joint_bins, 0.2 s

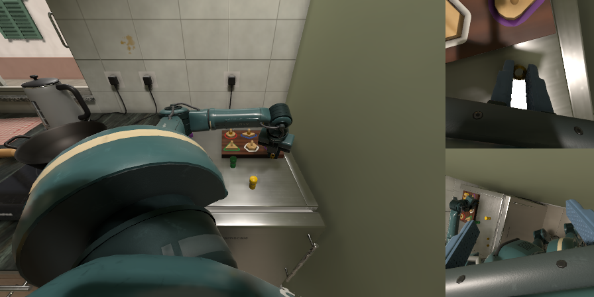R joints 31 132 44 96 -27 99 -126, 187 -237 580, 60 31 -74, -2 -92 -40, 110. L joints 54 67 -56 104 -121 85 65, 491 404 52, 29 18 -94, 54 -84 0, 16. Torso joints 378. Base. Head 60 38. Camera 72 75 469, 39 68 -62, 87 -50 0

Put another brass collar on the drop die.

128 128 128 128 128 128 128 255 140 122 133 100 133 132 103 0 128 128 128 128 128 128
